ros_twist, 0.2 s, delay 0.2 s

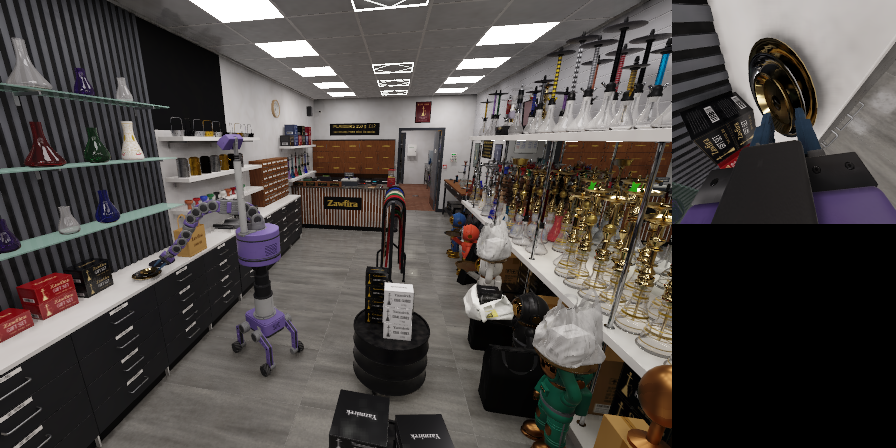R 457 621 69, 42 61 -67, -37 -55 -74, 32. Base. Camera -1957 1321 1003, 63 -73 -27, -76 -65 -1

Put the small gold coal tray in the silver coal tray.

twist: {linear: {x: -0.061, y: -0.089, z: 0.149}, angular: {x: 0.10, y: -0.05, z: 0.00}}
gripper: {position: 0.032}
cmd_vel: {linear: {x: 0.000, y: 0.000}, angular: {z: 0.00}}
